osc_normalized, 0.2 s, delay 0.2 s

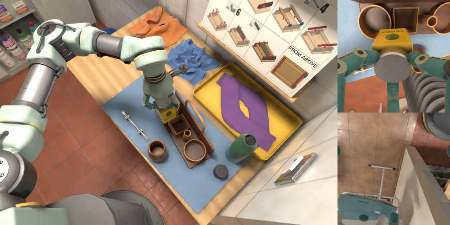R 381 -409 283, 0 0 -100, 0 100 0, 142, tips 0 -82 147, 71 41 147, -71 41 147. L 430 357 231, 9 -8 -99, 59 -80 11, 41, tips 0 28 145, 26 -15 146, -23 -15 145. Base. Camera 331 43 891, 14 38 -92, 93 -36 0

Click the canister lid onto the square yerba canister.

[0.000, 0.000, 0.000, 0.000, 0.000, 0.000, -1.00, 0.000, 0.000, 0.000, 0.000, 0.000, 0.000, 0.000, 0.000, 0.000, 0.034, -0.031, -0.097, -0.001, -0.002, -0.013, 0.63, 0.000, 0.000, 0.000, 0.000, 0.000, 0.000, 0.000, 0.000, 0.000, 0.000, 0.000, 0.000]
